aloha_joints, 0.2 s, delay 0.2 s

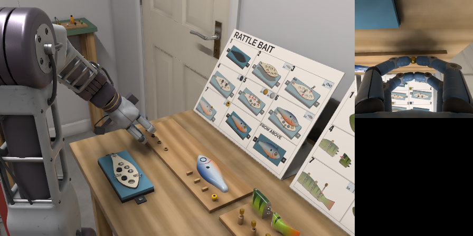R joints -59 -5 131 -49 44 3, 640 283 41, 61 0 -79, 0 100 0, 9, tips 18 -13 131, 18 12 131, -18 6 130, -18 -7 130. Torso joints 175. Camera 292 -506 589, 43 75 -50, 87 -49 0
[-1.034, -0.085, 2.294, -0.861, 0.767, 0.055, 0.07, 0.018, -0.013, 0.131, 0.018, 0.012, 0.131, -0.018, 0.006, 0.130, -0.018, -0.007, 0.130, 0.175]

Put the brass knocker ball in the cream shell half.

[-0.947, -0.252, 2.330, -0.546, 0.894, -0.201, 0.00, 0.018, -0.011, 0.130, 0.018, 0.008, 0.129, -0.018, 0.004, 0.129, -0.018, -0.005, 0.129, 0.175]
